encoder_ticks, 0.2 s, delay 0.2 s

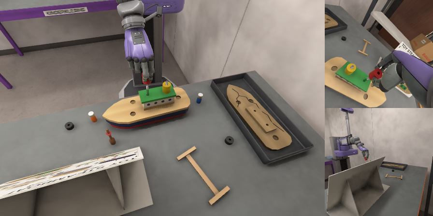R joints 9 92 37 12 -54 -20, 678 -55 215, 5 -1 -100, 99 12 5, 22, tips 15 28 122, 24 66 123, 5 66 123, -8 29 65, -17 31 56. Torso joints 709. Base. Camera 1102 -80 574, -61 11 -79, 17 99 1
2153,3099,37,2184,1430,1817,22,15,28,122,24,66,123,5,66,123,-8,29,65,-17,31,56,709,0,0,2048

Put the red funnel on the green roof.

2156,3087,37,2197,1436,1802,8,16,39,119,23,61,122,6,60,121,-9,29,63,-17,31,57,709,0,0,2048
